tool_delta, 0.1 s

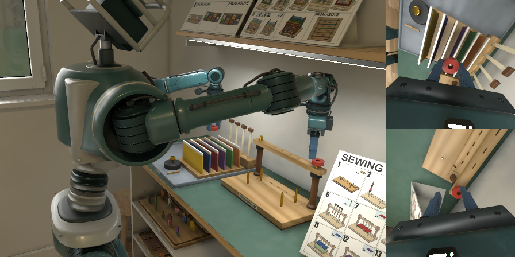R 371 388 1035, 2 100 6, 30 -6 95, 47. L 92 432 1408, -1 100 0, 79 1 61, 36. Base. Camera 615, 1 30 95, 100 -2 0

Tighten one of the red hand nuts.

R485518505505500490500 L460514492500500491464 B500500500
